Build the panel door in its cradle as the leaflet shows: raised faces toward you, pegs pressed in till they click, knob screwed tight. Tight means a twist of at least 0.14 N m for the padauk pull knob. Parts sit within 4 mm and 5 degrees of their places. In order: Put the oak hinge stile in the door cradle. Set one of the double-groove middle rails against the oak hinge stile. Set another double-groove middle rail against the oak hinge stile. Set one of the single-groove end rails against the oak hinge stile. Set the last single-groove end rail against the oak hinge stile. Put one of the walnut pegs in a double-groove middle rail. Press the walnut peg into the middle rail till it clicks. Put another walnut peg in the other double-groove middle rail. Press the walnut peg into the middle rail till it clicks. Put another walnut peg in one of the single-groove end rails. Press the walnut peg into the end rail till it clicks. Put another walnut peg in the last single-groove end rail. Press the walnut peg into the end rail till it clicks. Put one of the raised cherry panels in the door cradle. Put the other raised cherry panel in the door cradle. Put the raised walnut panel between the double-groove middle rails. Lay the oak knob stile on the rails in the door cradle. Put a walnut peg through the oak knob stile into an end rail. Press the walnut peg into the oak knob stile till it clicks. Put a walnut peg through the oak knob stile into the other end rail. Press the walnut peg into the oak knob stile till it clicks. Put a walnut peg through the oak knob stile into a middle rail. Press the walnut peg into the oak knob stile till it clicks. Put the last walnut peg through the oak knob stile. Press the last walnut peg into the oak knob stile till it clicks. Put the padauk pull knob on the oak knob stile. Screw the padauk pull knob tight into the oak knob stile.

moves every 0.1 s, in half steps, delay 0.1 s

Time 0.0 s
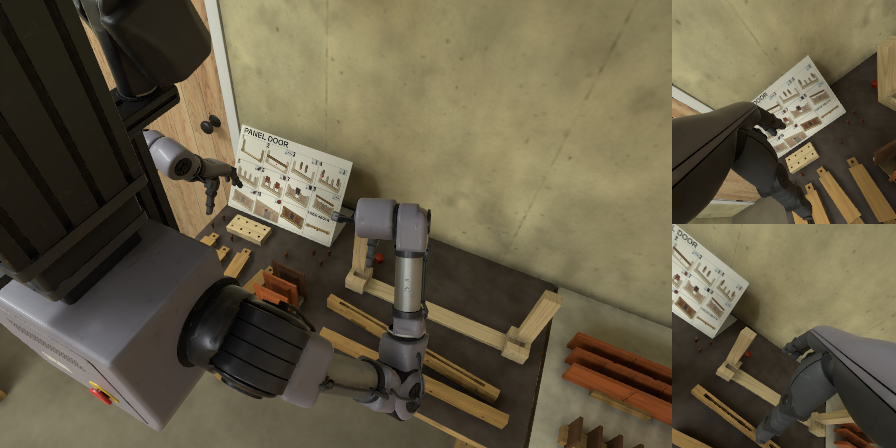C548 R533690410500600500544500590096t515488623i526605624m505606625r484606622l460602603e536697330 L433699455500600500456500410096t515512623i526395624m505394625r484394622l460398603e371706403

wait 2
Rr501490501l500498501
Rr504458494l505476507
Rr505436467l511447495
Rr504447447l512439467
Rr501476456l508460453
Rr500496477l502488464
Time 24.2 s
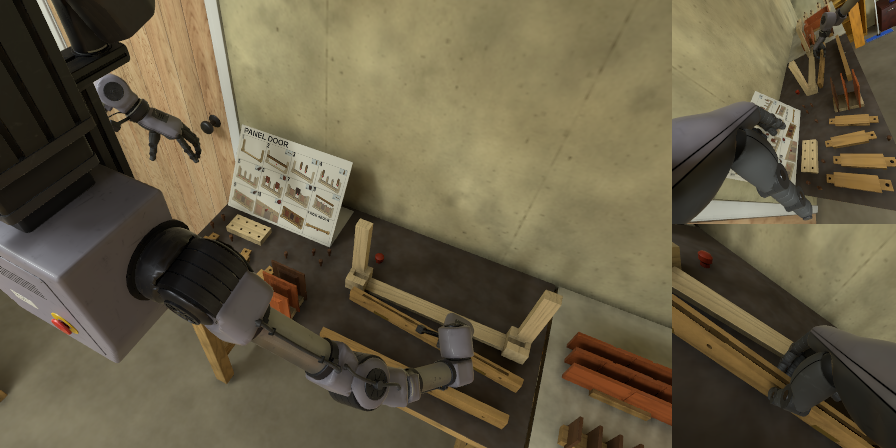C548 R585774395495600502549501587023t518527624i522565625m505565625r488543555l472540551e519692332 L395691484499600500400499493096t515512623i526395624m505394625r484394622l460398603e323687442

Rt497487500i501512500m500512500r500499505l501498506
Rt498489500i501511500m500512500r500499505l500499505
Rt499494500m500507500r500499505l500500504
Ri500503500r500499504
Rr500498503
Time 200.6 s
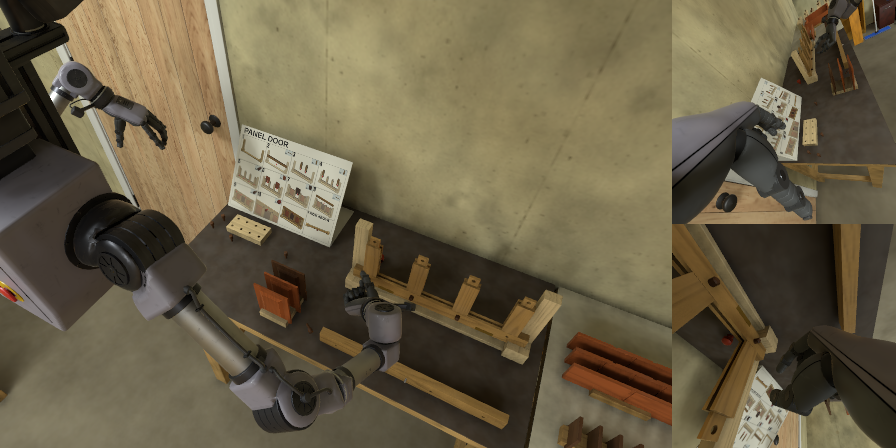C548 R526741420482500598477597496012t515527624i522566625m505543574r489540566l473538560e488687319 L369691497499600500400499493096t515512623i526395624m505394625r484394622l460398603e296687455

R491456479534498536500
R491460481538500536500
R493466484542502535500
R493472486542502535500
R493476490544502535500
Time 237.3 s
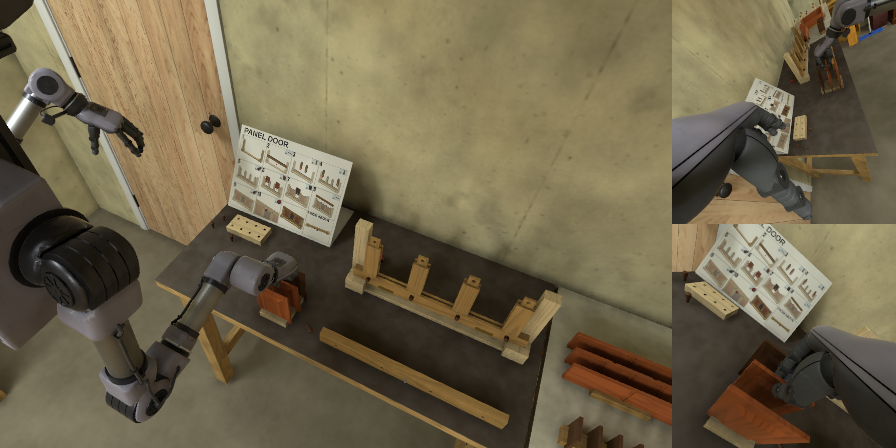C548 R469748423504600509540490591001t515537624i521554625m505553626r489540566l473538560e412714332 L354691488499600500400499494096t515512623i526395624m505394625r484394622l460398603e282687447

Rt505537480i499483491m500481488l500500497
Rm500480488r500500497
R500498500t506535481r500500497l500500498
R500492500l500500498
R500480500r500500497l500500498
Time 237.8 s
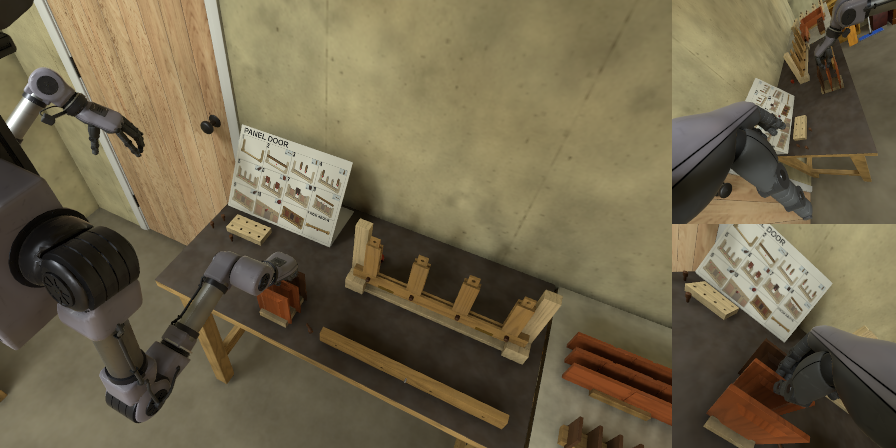C548 R469748423504600509540490591000t514539624i521554625m505553626r489540561l473538556e412714332 L354691488499600500400499494096t515512623i526395624m505394625r484394622l460398603e282687447

R504462498
R510442497m500479487r500501497l500501498
R518420495
R526404494
R536396494502500500500i499482492r500501498l500501498
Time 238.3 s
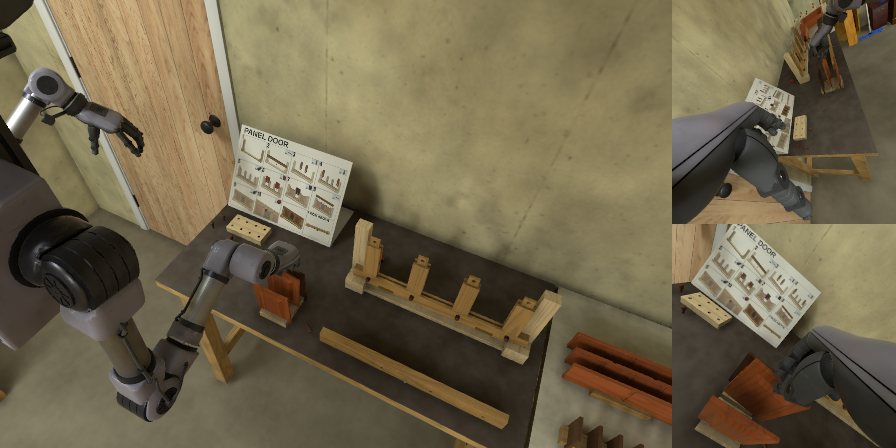C548 R472733422505599509540490591000t515539624i521554625m505552626r488541558l473538553e417715333 L354691488499600500400499494096t515512623i526395624m505394625r484394622l460398603e282687447

R544392499504500498500
R550396505506500496500
R551406515510500493500
R555412523519502487500t505534482r500501500l500501499
R554422529527502484500
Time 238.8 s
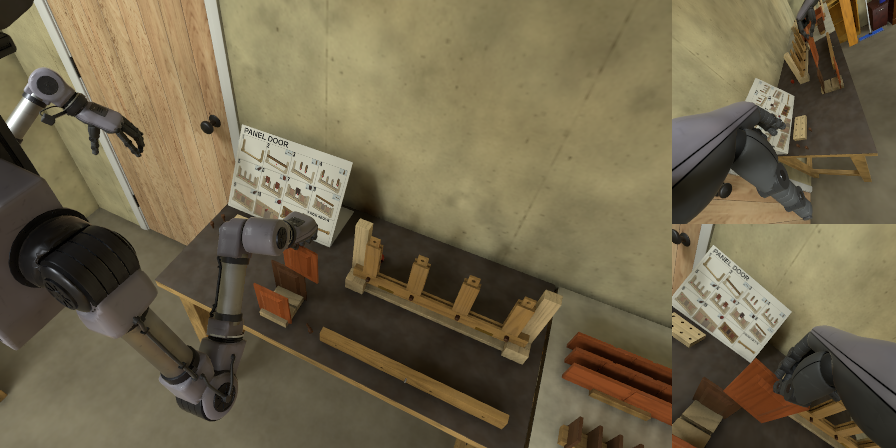C548 R485705424509598516540482590000t515539624i521554625m505552626r488542556l472539552e447709332 L355691488499600500400499494096t515512623i526395624m505394625r484394622l460398603e281687447

R548432529529500484500
R541446524525500483500
R529464516519500487500
R517478509512500493500
R508490504
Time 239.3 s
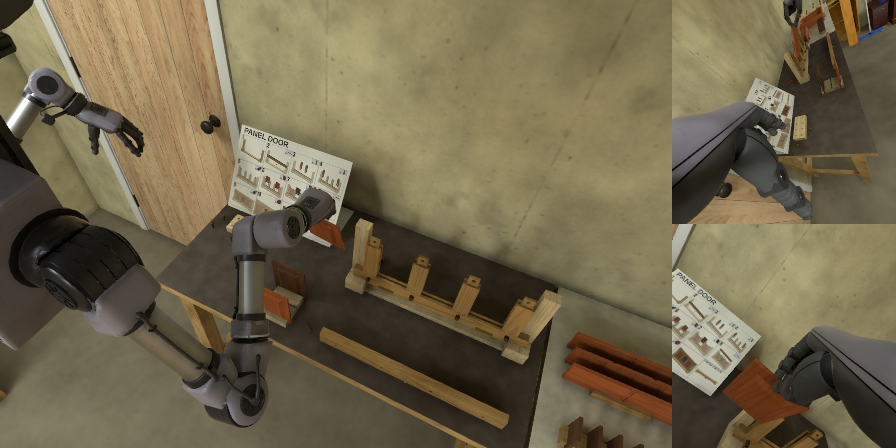C548 R497690431522591536536458583000t515539624i521554625m505552626r488543556l472540551e464700326 L354691488499600500400499494096t515512623i526395624m505394625r484394622l460398603e282687447

R502498502
hold
hold
B500498500
B500491500
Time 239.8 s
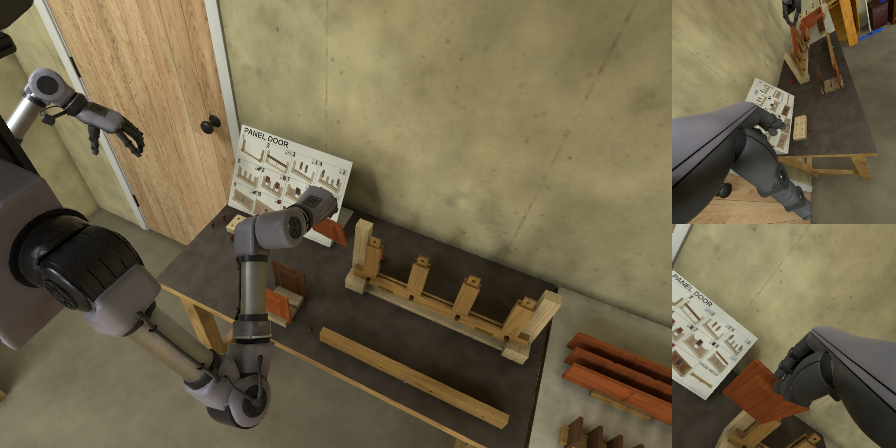C548 R497689431523590537536457583000t515539624i521554625m505552626r488543556l472540551e465699325 L354691488499600500400499494096t515512623i526395624m505394625r484394622l460398603e282687447

B500478500
B500463501
B499451501
B499445501
B499444501
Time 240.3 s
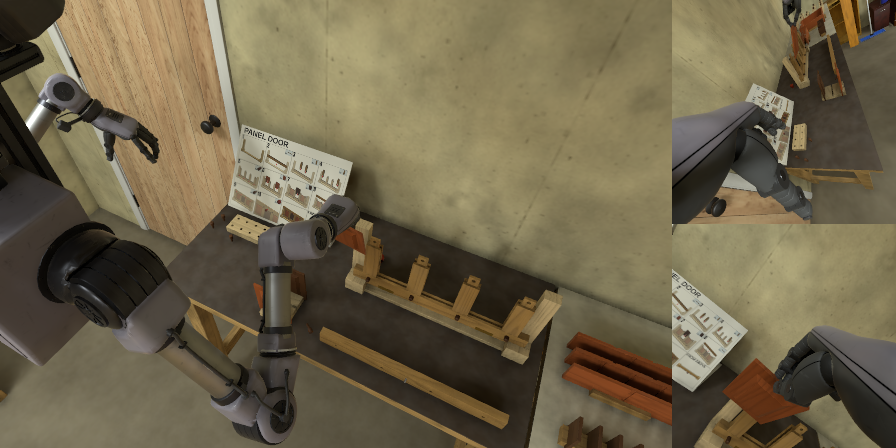C548 R516689422523590537536457583000t515539624i521554625m505552626r488543556l472540551e483699316 L373691478499600500400499493096t515512623i526395624m505394625r484394622l460398603e300687437

Rm500479486 B500450501
B500460501
B500472501
B500488501
hold
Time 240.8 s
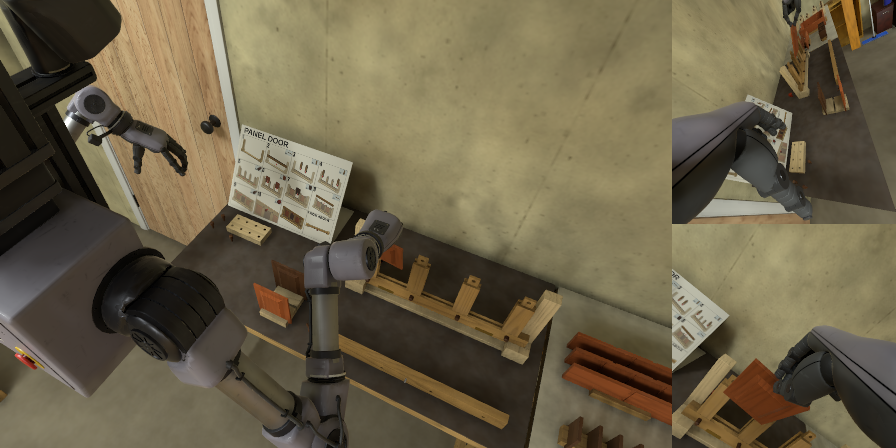C548 R533689414523590537535457583000t515539624i521554625m505552625r488543556l472540551e501699307 L390691470499600500400499493096t515512623i526395624m505394625r484394622l460398603e317687428

hold
hold
hold
hold
R508496506502500498500
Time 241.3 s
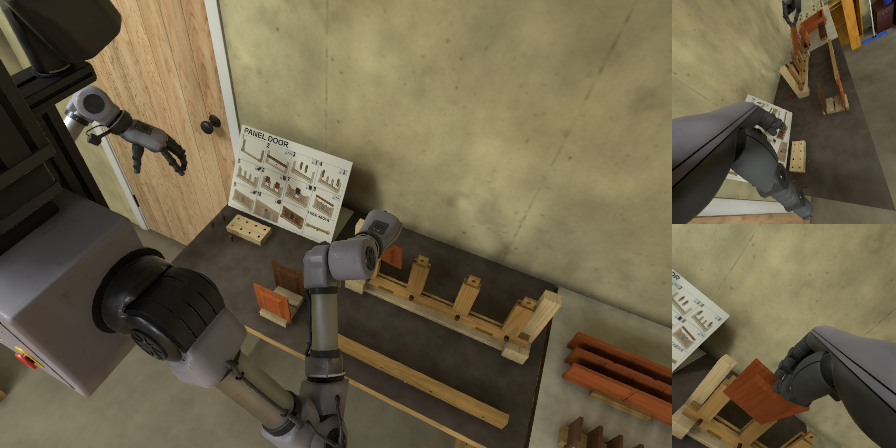C548 R532689415523590537535457583000t515539624i521554625m505552625r488543556l472540551e500699308 L389691470499600500400499493096t515512623i526395624m505394625r484394622l460398603e316687429

R519494515504500496500
R531494524506500496500
R536498528506502494500
R535506526506502494500
R525512520
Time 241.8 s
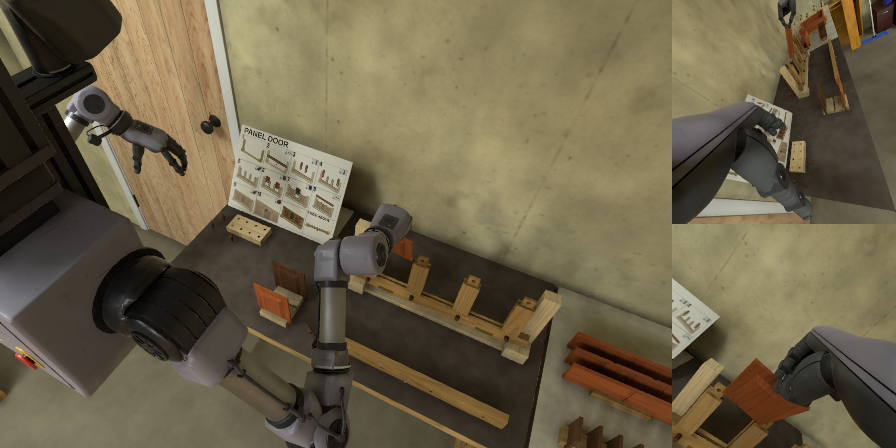C548 R539688420526587541534452581000t515539624i521554625m505552625r488543556l472540551e501700312 L389691470499600500400499493096t515512623i526395624m505394625r484394622l460398603e317687429

R514514509502500498500
R504512502
hold
Rt504533483m500478485
hold
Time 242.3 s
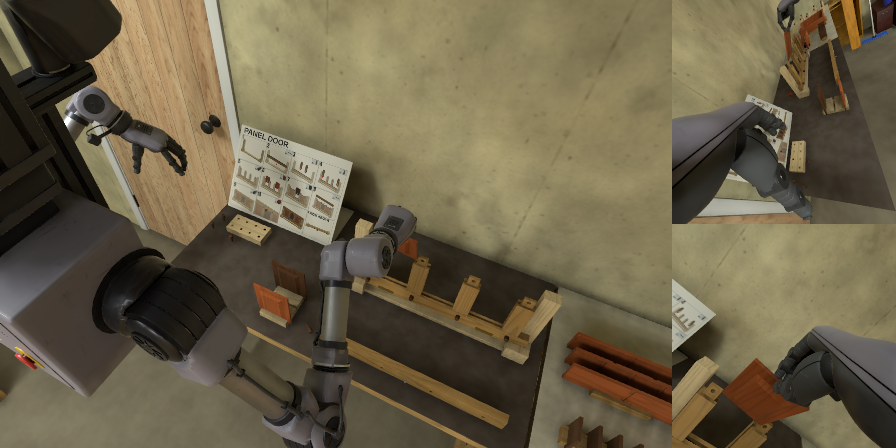C548 R542691422527586543534450580000t515539624i521554625m505552625r488543556l472540551e500701314 L389691470499600500400499493096t515512623i526395624m505394625r484394622l460398603e317687429

hold
hold
hold
R498500502
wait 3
R500498500
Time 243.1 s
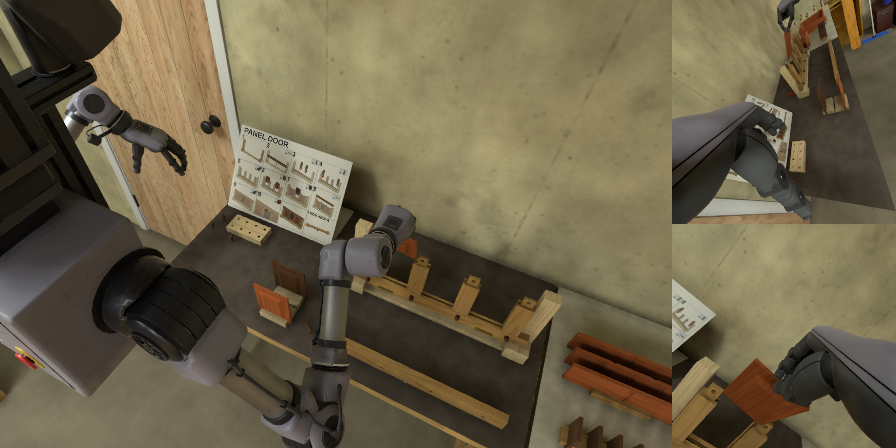C548 R542691422527586542534450580000t515539624i521554625m505552625r488543556l472540551e499701314 L389691470499600500400499493096t515512623i526395624m505394625r484394622l460398603e317687429

R500496504500498496500
R502496506498494492500
R502498508499492490500
R502498508499492490500
R498502508498494494500
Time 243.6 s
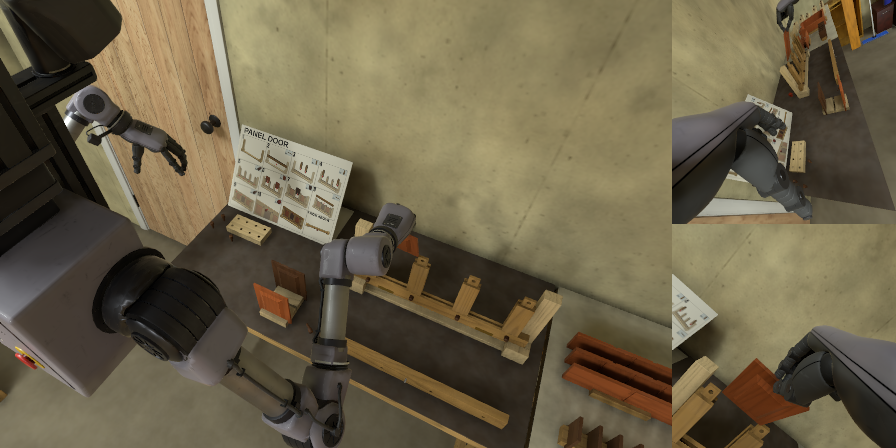C548 R542691423530585543528449581000t515539624i521554625m505552625r488543556l472540551e499702315 L389691470499600500400499493096t515512623i526395624m505394625r484394622l460398603e317687429

R496504506
R500506500502498502500
R504508498502498504500
R506508498502498504500
R506508500
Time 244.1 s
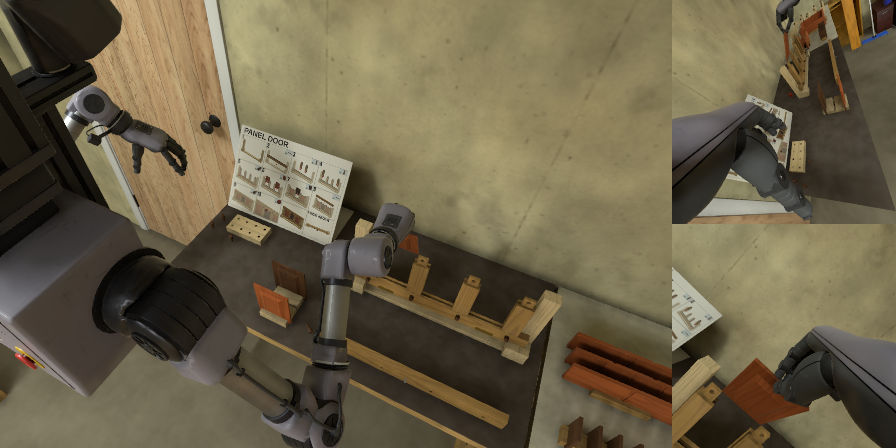C548 R542692424529585544525449582000t515539624i521554625m505552625r488543556l472540551e499702315 L389691470499600500400499493096t515512623i526395624m505394625r484394622l460398603e317687429

R506510498502500502500
R504512500
R504510502500498502500
R504510502
R504510500
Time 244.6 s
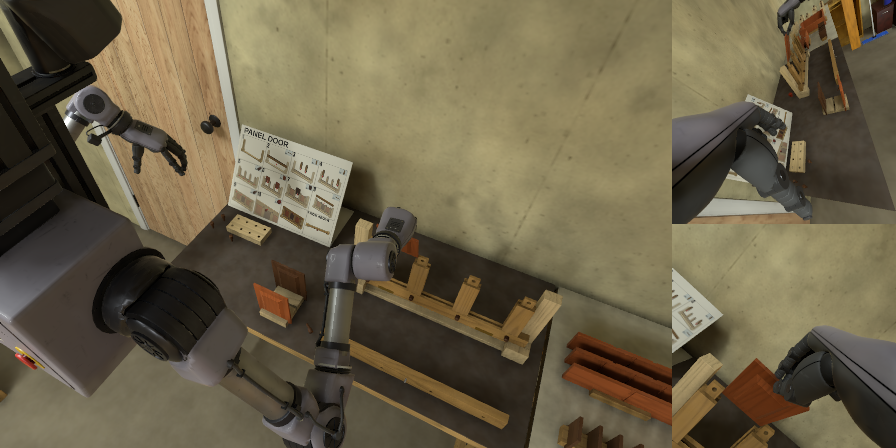C548 R543695424527585545525449582000t515539624i521554625m505552625r488543556l472540551e500701313 L389691470499600500400499493096t515512623i526395624m505394625r484394622l460398603e317687429

R500512500502500500500
R500510498
R500508496m500477484
R498506494
R494504492
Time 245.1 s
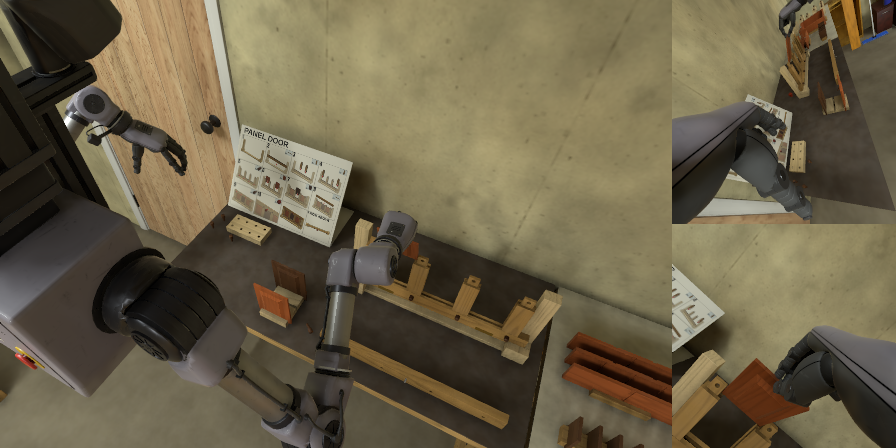C548 R544698424527585546525448582000t515539624i521554625m505552625r488543556l472540551e499701312 L389691470499600500400499493096t515512623i526395624m505394625r484394622l460398603e317687429

R495504490
R497506490
R496506492
R494504492
R496502494496500502500
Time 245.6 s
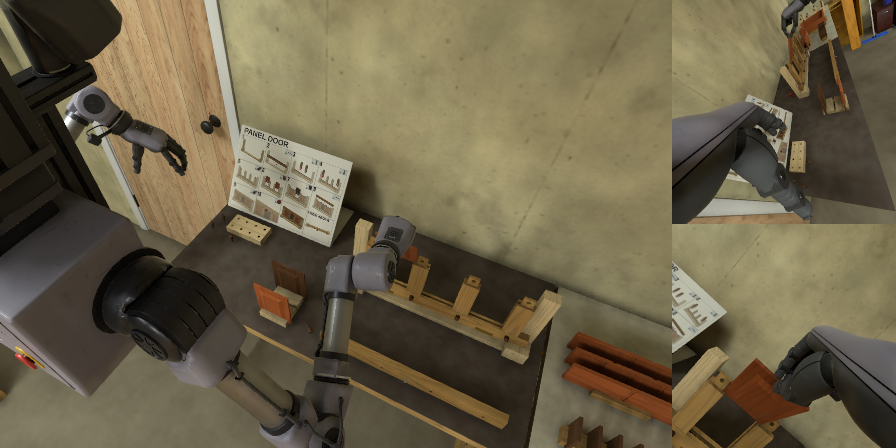C548 R542699422527585546525448582000t515539624i521554625m505552625r488543556l472540551e499700308 L389691470499600500400499493096t515512623i526395624m505394625r484394622l460398603e317687429

R502500502492500504500
R505496510492500506500
R505496510492500506500
R505494510492500504500
R505494510490500503500
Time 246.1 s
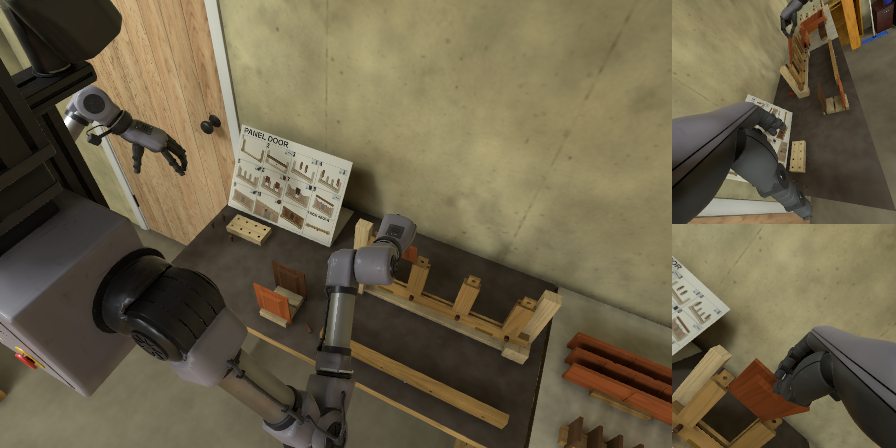C548 R543699422523589540527455585000t515538624i521554625m505552625r488543556l472540551e501700313 L389691470499600500400499493096t515512623i526395624m505394625r484394622l460398603e317687429

R505496512490500503500
R505496510492500504500
R505496510492500506500
R505496510490500505500
R505496512490500503500
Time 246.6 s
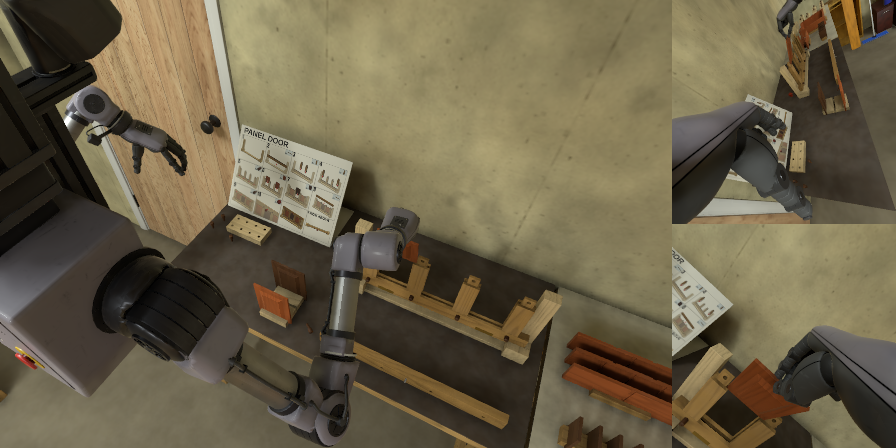C548 R544698425520592533528462588000t515538624i521554625m505551625r488543556l472540551e502701320 L389691470499600500400499493096t515512623i526395624m505394625r484394622l460398603e317687429

R505496512492502504500
R505496510492502504500
R505498510492500504500
R505498512490500503500
R505498512490500505500
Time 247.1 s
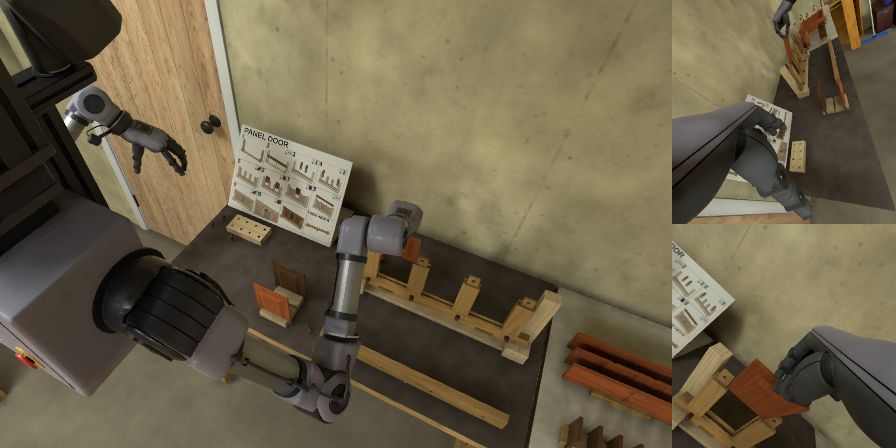C548 R545697428517595525530471591000t515538624i521554625m505551625r488543556l472540551e502701330 L389691470499600500400499493096t515512623i526395624m505394625r484394622l460398603e317687429

R505498512492500506500
R505500510492500504500
R505500510492500504500
R505500512492500504500
R507502510494500502500
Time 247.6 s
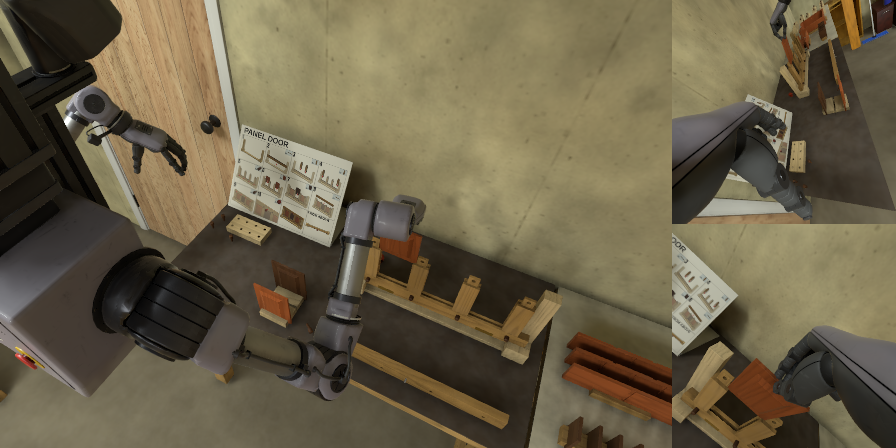C548 R547697431512598517531480593000t515538624i521554625m505551625r488543556l472540551e502699340 L389691470499600500400499493096t515512623i526395624m505394625r484394622l460398603e317687429

R505502510494500502500
R503504510492500504500
R505504512492500504500
R505504512494500504500
R505502510494500504500
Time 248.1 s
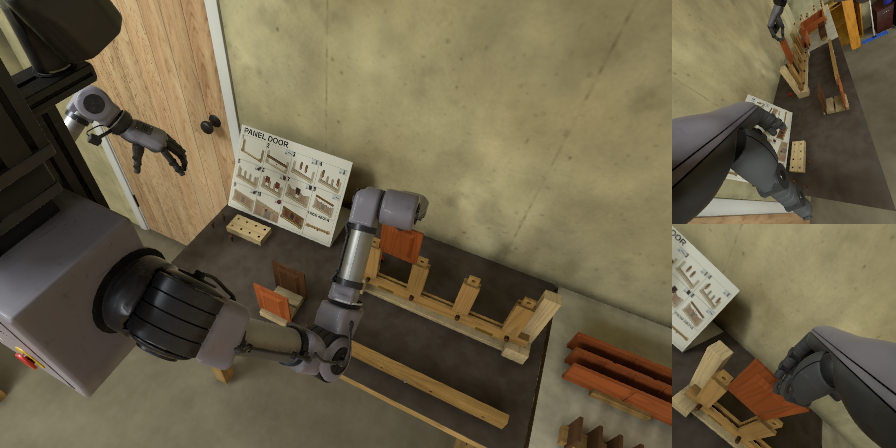C548 R548698433509599510531487594000t515538624i521554625m505551625r488543556l472540551e502698348 L389691470499600500400499493096t515512623i526395624m505394625r484394622l460398603e317687429

R504502508494500502500
R504500508
hold
R500498500
hold
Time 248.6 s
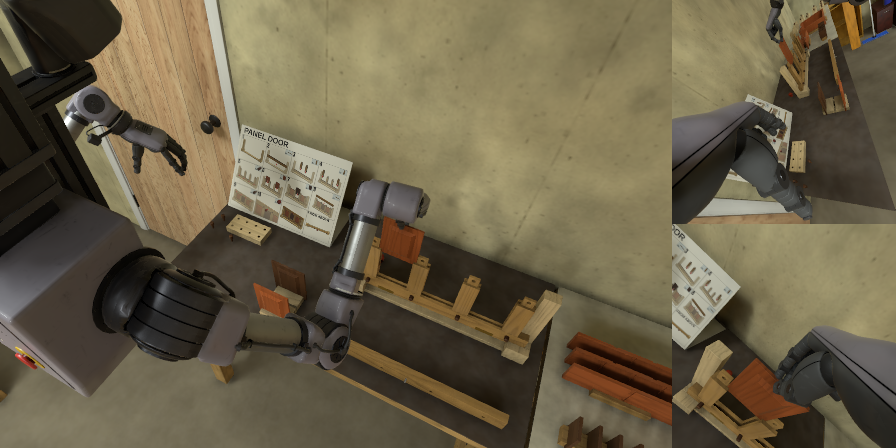C548 R549699435507600507531491595000t515538624i521554625m505551625r488543556l472540551e502696353 L389691470499600500400499493096t515512623i526395624m505394625r484394622l460398603e317687429

hold
R500508500t503533484m500477484
R502520502
R502536502
R500550502498500502500
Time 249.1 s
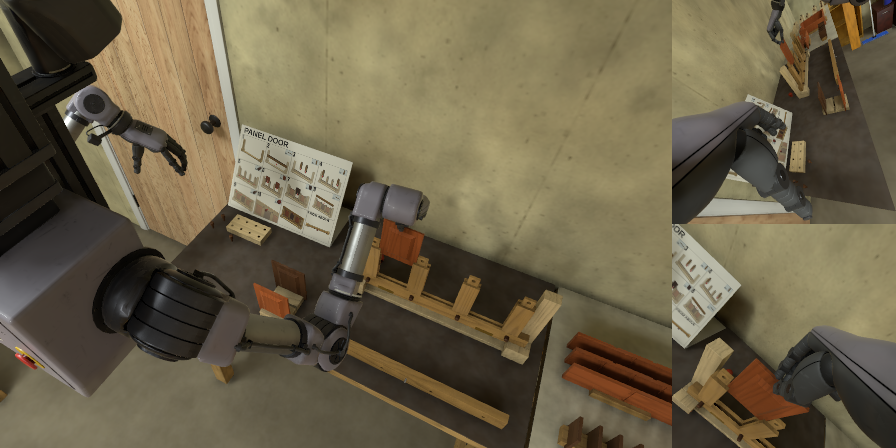C548 R549701436508599507531491595000t515538624i521553625m505551625r488543556l472540551e501697352 L389691470499600500400499493096t515512623i526395624m505394625r484394622l460398603e317687429

R500560502
R502560504
R502562504
R502562504
R502558502
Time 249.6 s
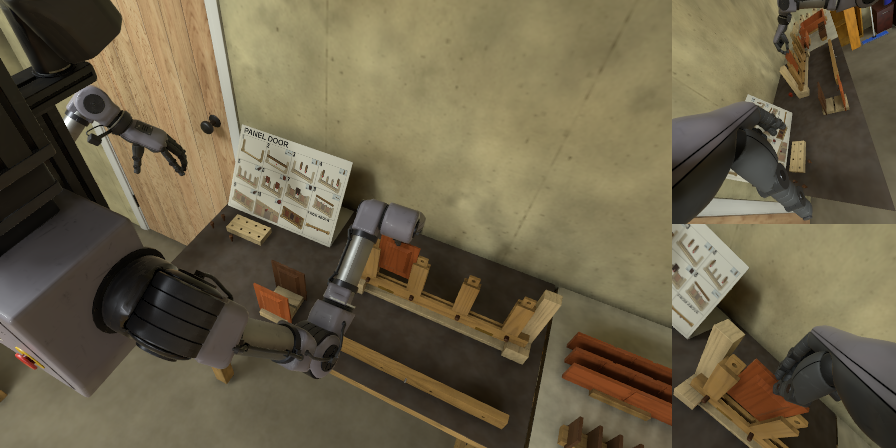C548 R550720436506600505531493595000t515537624i521553625m505550625r488543556l472540551e496701350 L389691470499600500400499493096t515512623i526395624m505394625r484394622l460398603e317687429

R502552502498500500500
R500540502t504535483i499484493
R500526502
R500516500
R500510500
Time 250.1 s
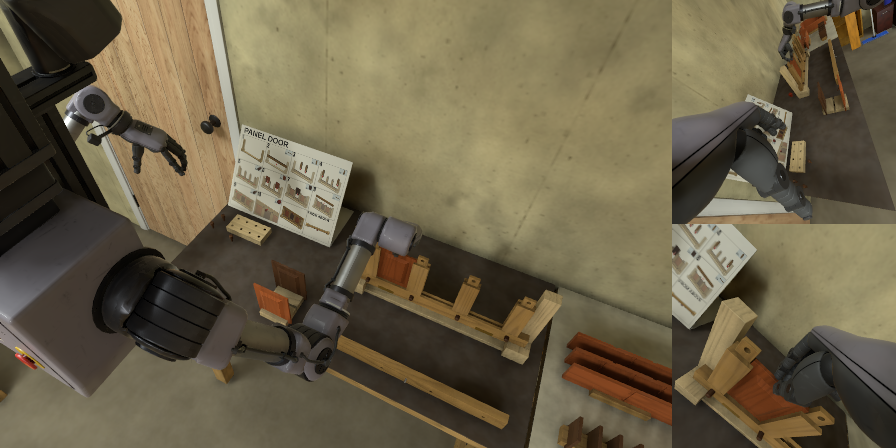C548 R550729437506600504531494595000t515537625i521553625m505550625r488543556l472540551e493703349 L389691470499600500400499493096t515512623i526395624m505394625r484394622l460398603e317687429

hold
hold
hold
R500500500
hold
hold
hold
R500500500
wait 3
Rt503526489i499489495m500484490
Rt501508498i500497499m500495498
Rt500499500i500501500m500501500
hold
Ri500501500
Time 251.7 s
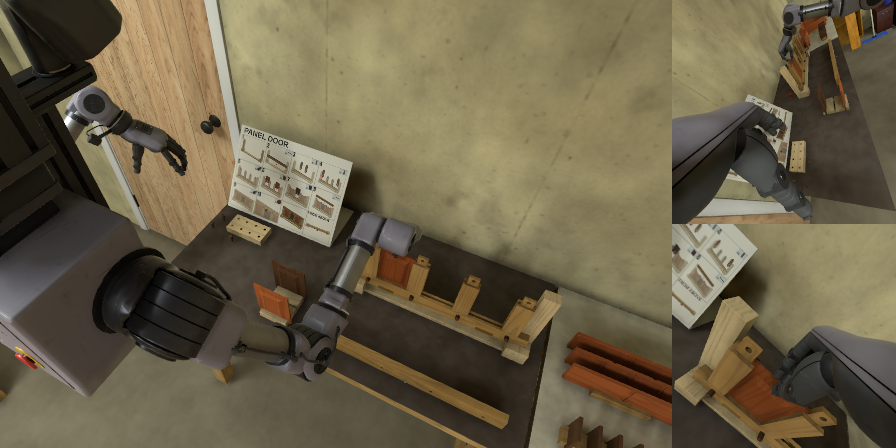C548 R550729437506600504531494595003t515535625i521554625m505552625r488543556l472540551e493703350 L389691470499600500400499493096t515512623i526395624m505394625r484394622l460398603e317687429

Rt500500499i500501500m500501500
Rt500498500i500503500m500503500
Rt500494500i501507500m500510500r500499503l500499503
Rt500491500i501510500m500513500r500498506l501498505
Rt500494499i501508500m500510500r500497507l501498506
Rt500498499r500498506l500499505
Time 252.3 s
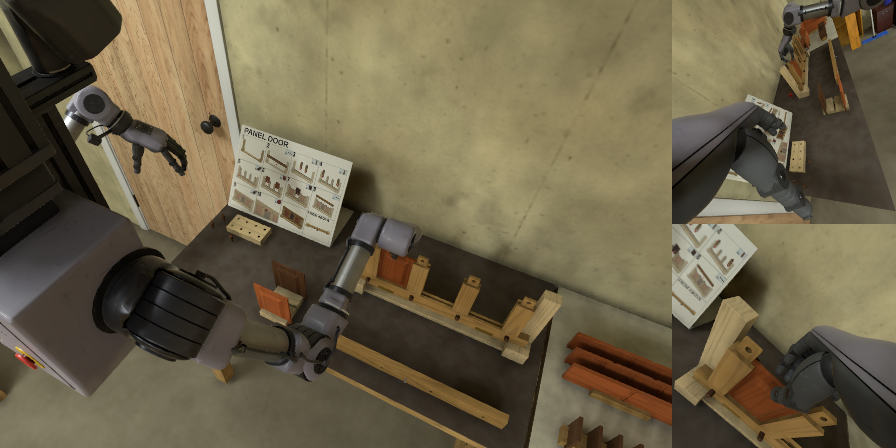C548 R550729437506600504531494595022t515527625i522564625m505564625r489541561l473538555e493703350 L389691470499600500400499493096t515512623i526395624m505394625r484394622l460398603e317687429

Rt500501500r500499504
Rr500500503l500500502
R500496500
R498490498
R498478496l500500501
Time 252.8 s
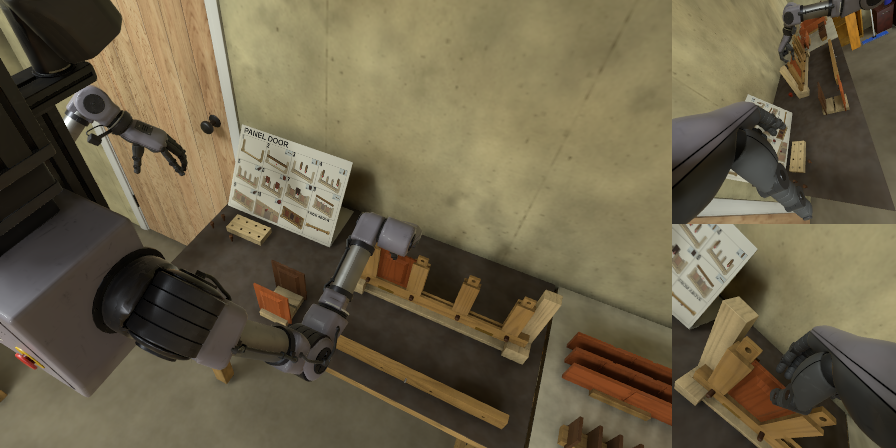C548 R550729437506600505531494595023t515528625i522566625m505566625r489540566l473538559e493703350 L389691470499600500400499493096t515512623i526395624m505394625r484394622l460398603e317687429

R492470492
R481472483500502500500
R468482470
R451500455502502502500
R437518446502502502500
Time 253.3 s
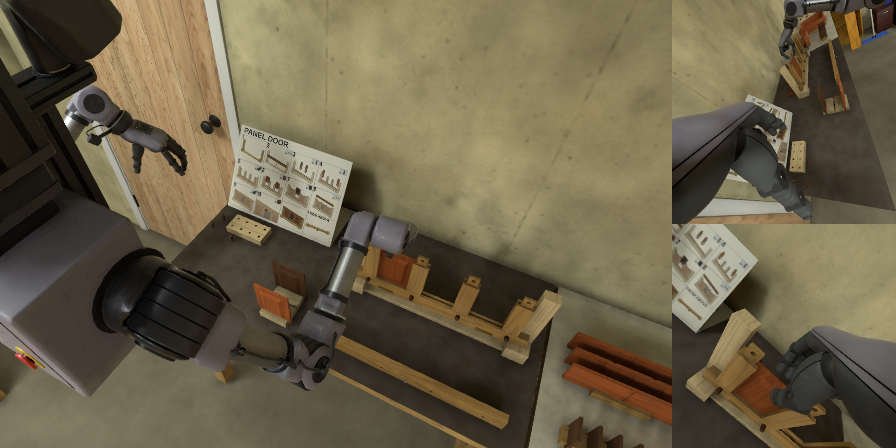C548 R542723430507600505532493594022t515528625i522566625m505566625r489540566l473538560e491706342 L389691470499600500400499493096t515512623i526395624m505394625r484394622l460398603e317687429

R425532443502504502500
R421536447502504502500
R427534456502504502500
R438530468
R459522480500502502500
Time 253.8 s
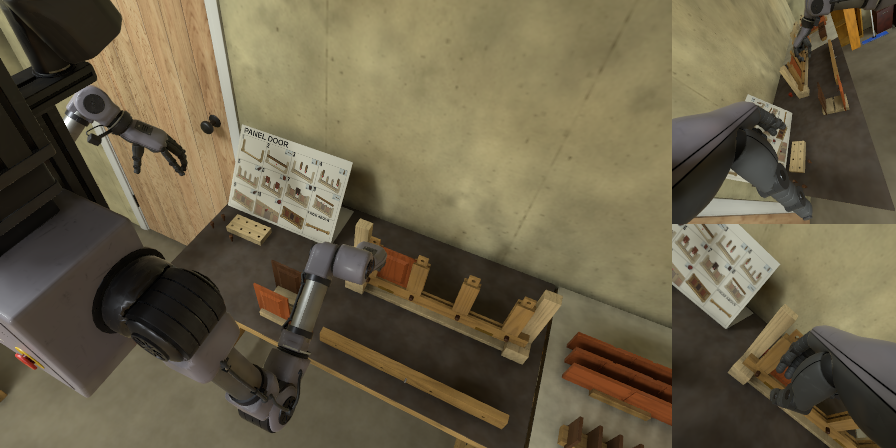C548 R523732418506600507536491593022t515528625i522566625m505566625r489540566l473538560e473713327 L389691470499600500400499493096t515512623i526395624m505394625r484394622l460398603e317687429

R477512489
R490504495
hold
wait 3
B500501500
B497509500
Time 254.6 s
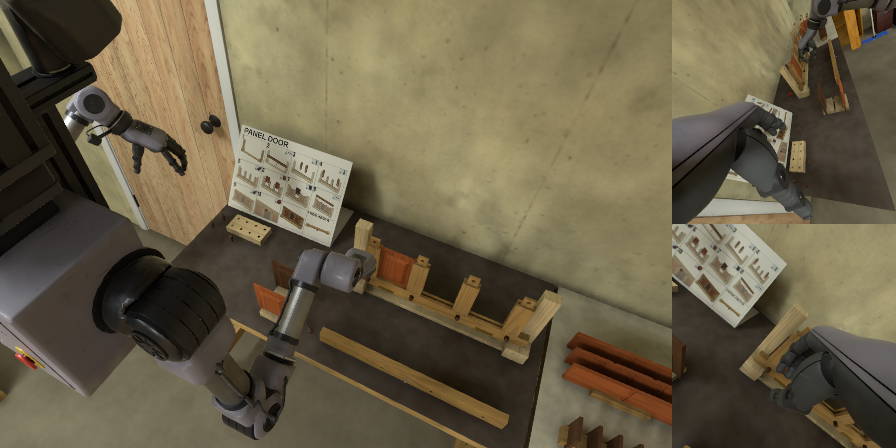C548 R519733416505600507536492593022t515528625i522566625m505566625r489540566l473538560e469714326 L389691470499600500400499493096t515512623i526395624m505394625r484394622l460398603e317687429

B492522500
B486535500
B482546500
B480553500
B480553500
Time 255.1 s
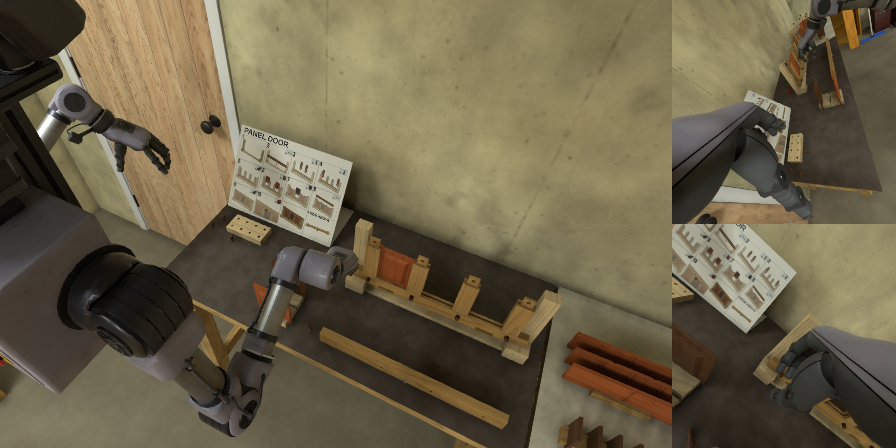C548 R502733418505600507536492593022t515528625i522566625m505566625r489540566l473538560e448714328 L371691472499600500400499493096t515512623i526395624m505394625r484394622l460398603e296687431

B481550500
B484543500
B488531500
B494517500
hold
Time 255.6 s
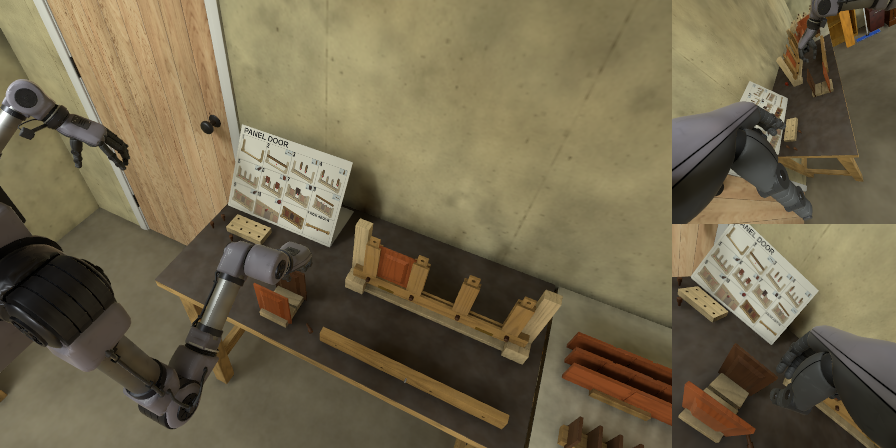C548 R476733420505600507536492593022t515528625i522566625m505566625r489540566l473538560e426714330 L346691474499600500400499493096t515512623i526395624m505394625r484394622l460398603e273687433

hold
hold
hold
hold
hold
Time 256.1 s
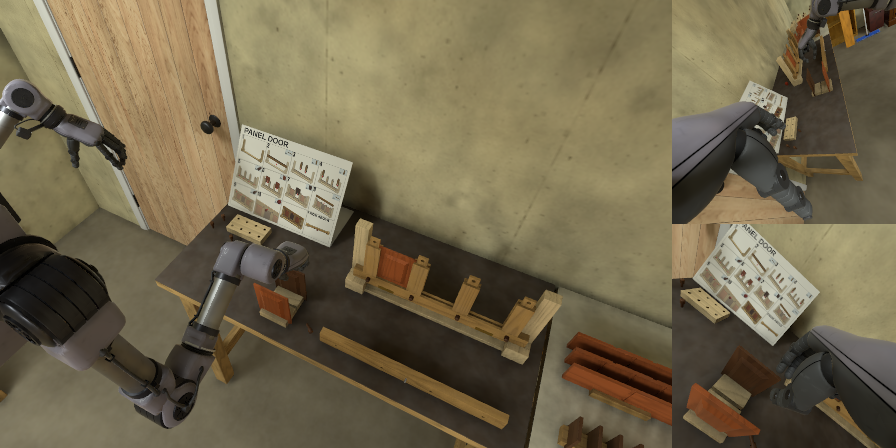C548 R477733420505600507536492593022t515528625i522566625m505566625r489540566l473538560e427714330 L347691474499600500400499493096t515512623i526395624m505394625r484394622l460398603e274687433

R492502496
R485506491502502500500
R471514486502504502500
R461518482502504502500
R455520477502504502500
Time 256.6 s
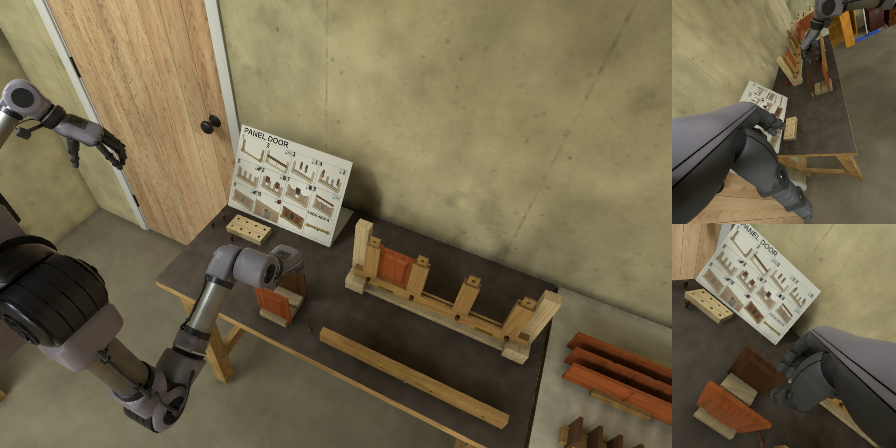C548 R471736418504600508538491592022t515528625i522566625m505566625r489540566l473538560e419715327 L347691474499600500400499493096t515512623i526395624m505394625r484394622l460398603e274687433

R457518477
R469512484
R481510491
R490506495
hold
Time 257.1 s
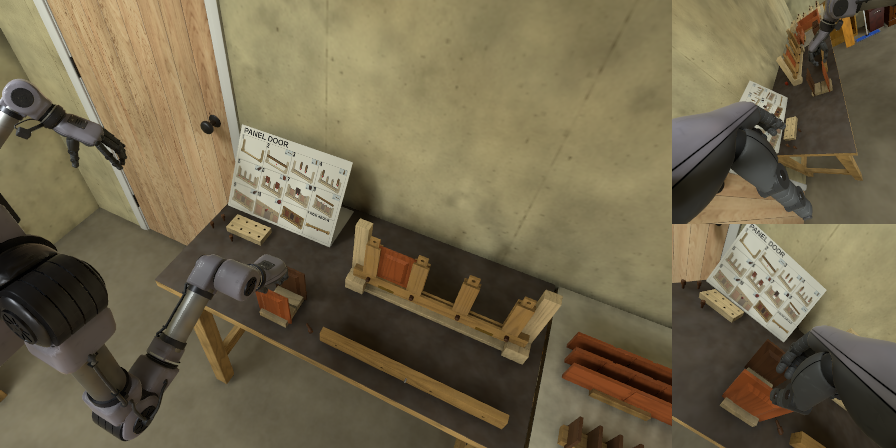C548 R464739414504600508539491591022t515528625i522566625m505566625r489540566l473538560e409715324 L347691474499600500400499493096t515512623i526395624m505394625r484394622l460398603e274687433

hold
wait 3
R502500500
hold
hold
hold
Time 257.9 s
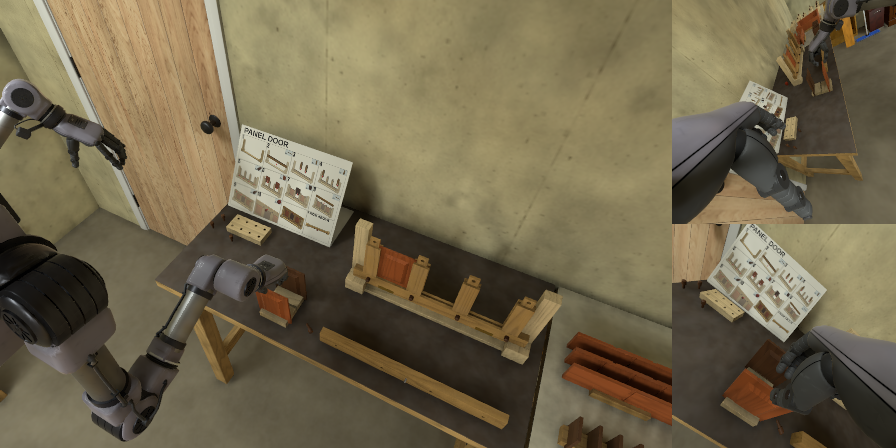C548 R464739414504600508539491591022t515528625i522566625m505566625r489540566l473538560e408715324 L347691474499600500400499493096t515512623i526395624m505394625r484394622l460398603e274687433

R500506500
R500512500500502500500
R498522500
R498530500
R500530500
R500526500
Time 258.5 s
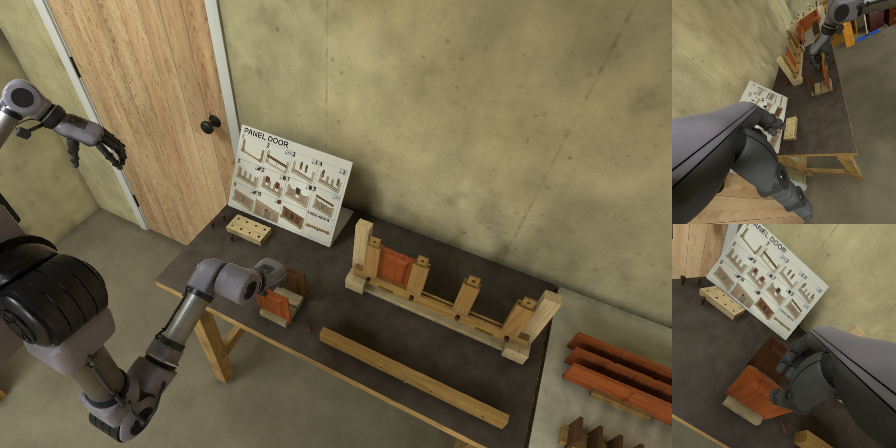C548 R463744414504600508540491591022t515528625i522566625m505566625r489540566l473538560e407715323 L347691474499600500400499493096t515512623i526395624m505394625r484394622l460398603e274687433

R500520500
R500512500
R500504500
hold
Rt500502500i500499500m500499500
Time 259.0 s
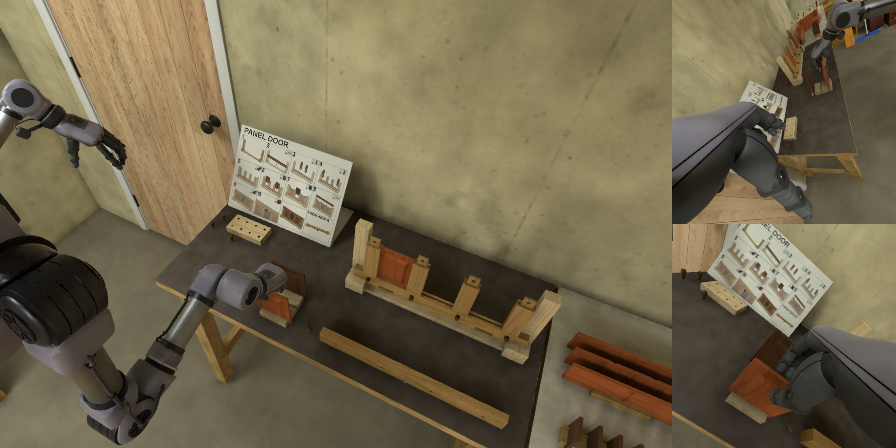C548 R463748414504600508540491591022t515528625i522566625m505566625r489540566l473538560e407715323 L347691474499600500400499493096t515512623i526395624m505394625r484394622l460398603e274687433

Rt500506500i500495500m500495500
hold
Rt500505500i500495500m500495500
Rt500505500i500495500m500495500
Rt500505500i500495500m500495500
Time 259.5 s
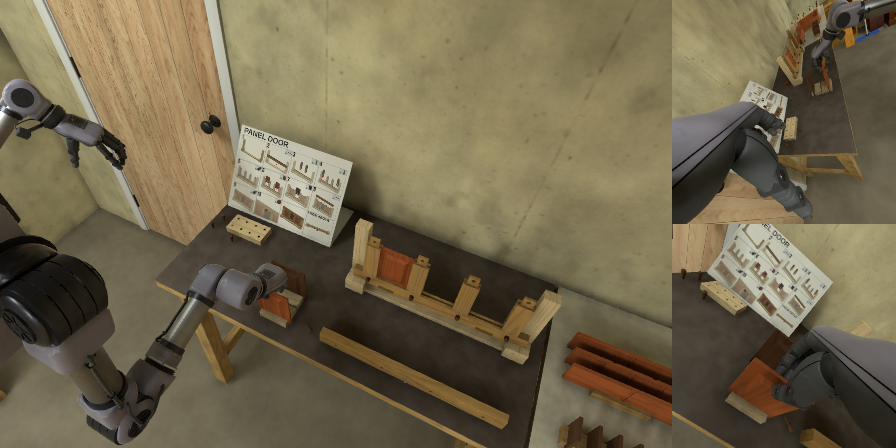C548 R463748414504600508540491591011t515534625i522560625m505560625r489540566l473538560e407715323 L347691474499600500400499493096t515512623i526395624m505394625r484394622l460398603e274687433

Rt500505500i500495500m500495500
Rt500505500i499495500m500495500
Rt500500499i500499500m500495500
Rt501514495i499493497m500494497r500500499l500500499
Rt504528487i499487494m500489493r500500497l500500497
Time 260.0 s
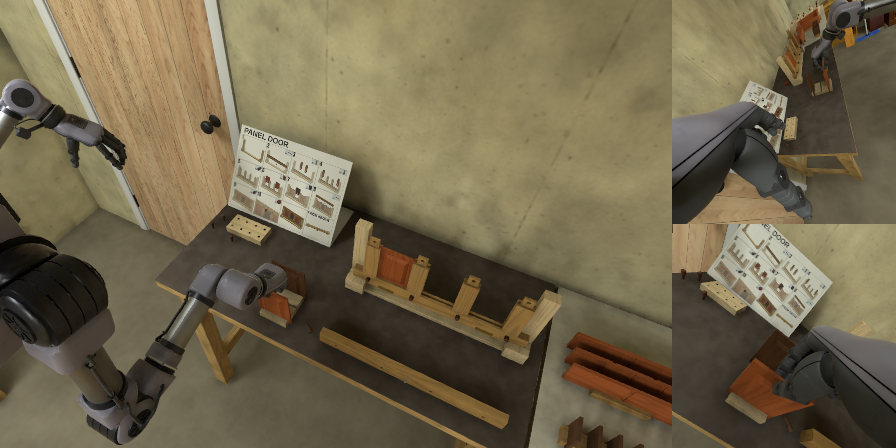C548 R463748414504600508540491591002t515537625i521555625m505554626r489540566l473538560e407715323 L347691474499600500400499493096t515512623i526395624m505394625r484394622l460398603e274687433

Rt506539479i499482491m500485489
Rt506537480r500500497
Rm500484491r500500497l500500498
R500492500l500500498
R502484500t506535481i498481491r500500497l500500498
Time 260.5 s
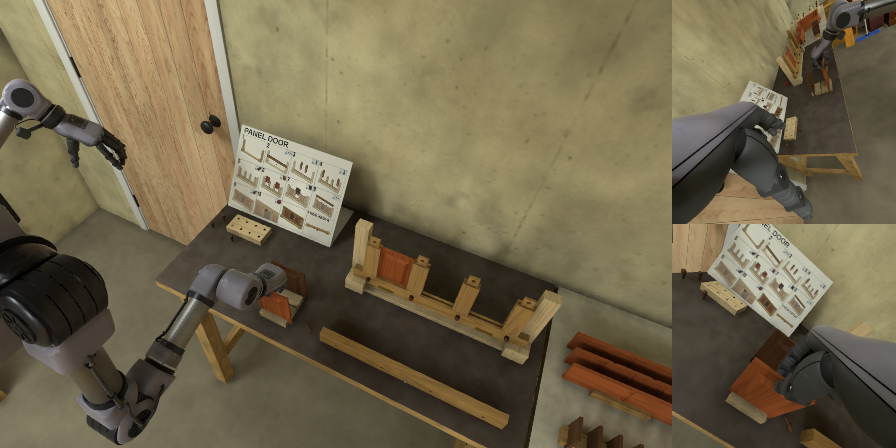C548 R463748414504600508540491591000t515540624i521555625m505555625r489540561l473538556e407715323 L347691474499600500400499493096t515512623i526395624m505394625r484394622l460398603e274687433

R506466500m500483490r500501497l500500498
R510450503
R522432505r500501497l500501498
R534418506502500500500
R546410507504500498500
